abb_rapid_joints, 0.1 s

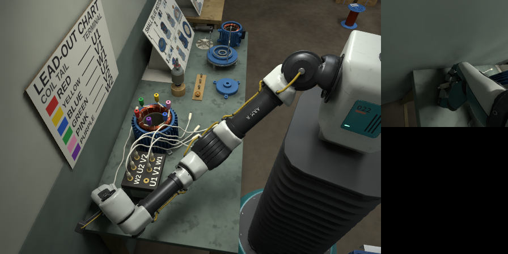R joints 36 30 48 -14 -88 97, 440 -617 -4, 0 -4 -100, -41 -91 4, 15, tips 17 26 106, 17 68 108, 6 44 74, -10 40 66, -21 39 60. Torso joints 337. Base. Camera 686 -185 911, -58 -28 -77, -43 90 0
MoveAbsJ [35.7,29.9,47.6,-14.3,-88.3,97.2], vmax, fine, tool0;
g_MoveTo 15.3;
Set_thumb [17.0,25.7,106.2];
Set_index [17.2,68.3,107.8];
Set_middle [6.2,43.6,74.3];
Set_ring [-9.9,40.4,66.0];
Set_little [-20.9,39.3,59.8];
Set_torso [336.9];
Set_base [0.0,0.0,0.0];

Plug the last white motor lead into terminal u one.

MoveAbsJ [35.8,29.9,47.0,-14.5,-87.9,97.3], vmax, fine, tool0;
g_MoveTo 9.1;
Set_thumb [17.2,30.1,106.2];
Set_index [17.2,63.3,107.8];
Set_middle [6.2,43.6,74.4];
Set_ring [-9.9,40.6,65.9];
Set_little [-20.7,39.3,60.0];
Set_base [0.1,-0.1,0.0];
